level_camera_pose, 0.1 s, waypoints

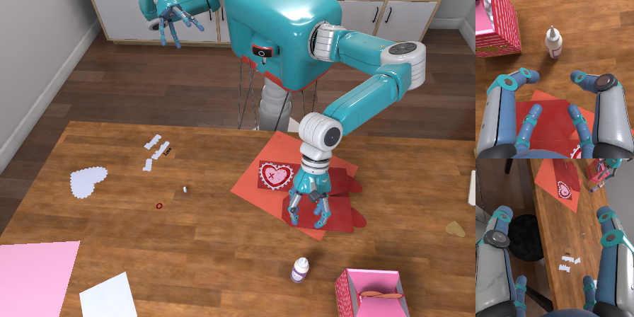R -196 537 933, 47 62 -63, -78 -4 -62, 126, tips 0 -73 123, 72 0 123, 0 72 123, -72 0 123. L 148 660 332, -6 89 -46, -82 -30 -48, 57, tips 0 36 124, 35 0 124, 0 -35 124, -35 0 124. Camera 811, -2 79 61, 100 3 0
R451634483547562437422496438126t500500500i500500500m500500500r500500500 L537665333494589454418470452057t500500500i500500500m500500500r500500500

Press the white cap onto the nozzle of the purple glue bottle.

L538664323494589455417470453064t500504499i504500499m500495499r496500499
